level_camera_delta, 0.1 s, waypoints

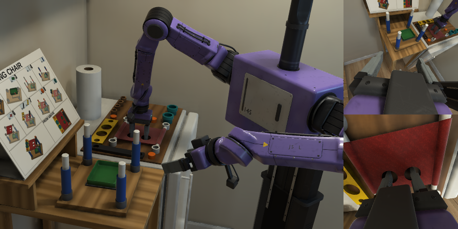R -74 864 1532, 0 100 0, 98 0 -18, 50. L 68 595 940, -61 57 55, 67 0 75, 94. Base. Camera 1735, 3 44 90, 100 -7 0

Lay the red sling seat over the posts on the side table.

R500500500500500500450 L501500501500499500500 B500500500
